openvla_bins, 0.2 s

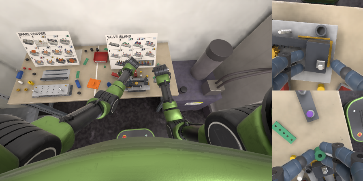R 161 -89 947, 0 40 92, -19 90 -39, 6, tips 0 -11 145, 12 11 146, -12 11 146. L -82 -68 994, 5 46 88, -100 7 3, 42, tips 0 30 145, 12 -29 146, -12 -29 146. Base. Head -4 67. Camera 965, 0 -39 -92

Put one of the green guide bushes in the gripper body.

128 128 128 128 128 128 0 128 128 128 128 128 128 128 128 128 121 128 101 131 136 147 86 128 128 128 128 128 128 128 128 128 128 128 128 128 128
